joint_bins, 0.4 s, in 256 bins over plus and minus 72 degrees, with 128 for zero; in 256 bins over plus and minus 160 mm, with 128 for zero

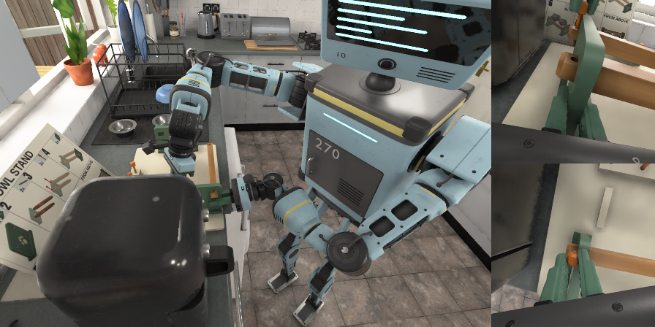R joints 116 46 -106 99 -94 75 58, 533 -258 143, 25 -2 -97, -8 -100 0, 15. L joints 65 -5 -97 92 -24 -70 -93, 432 -211 54, 85 -48 -21, -49 -87 -1, 14. Torso joints 502. Base. Camera 724 281 708, -50 -57 -65, -78 62 5

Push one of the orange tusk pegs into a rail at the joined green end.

128 128 128 128 128 128 128 73 128 128 128 128 128 128 128 1 128 128 128 128
